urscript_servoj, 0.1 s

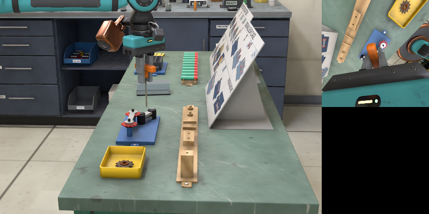R joints -12 1 91 0 88 -123, 656 123 187, 1 -1 -100, -70 -71 0, 16. Camera 786 -1182 556, -6 94 -33, 100 6 -1
servoj([-0.2068, 0.0146, 1.5855, -0.0065, 1.5331, -2.1545])
rq_move(218)

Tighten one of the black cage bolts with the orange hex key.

servoj([-0.3034, -0.0034, 1.6084, 0.0003, 1.5350, -2.2450])
rq_move(255)
